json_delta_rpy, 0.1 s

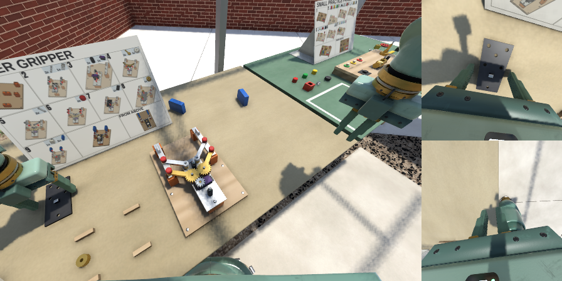R 423 -340 151, 0 0 -100, -76 -65 0, 19. L 327 417 23, 0 0 -100, 52 -86 0, 76. Base. Camera 183 -2 431, 62 -1 -78, -2 -100 0

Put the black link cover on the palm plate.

{"left": {"position": {"x": 0.1, "y": 0.0, "z": -2.6}}}
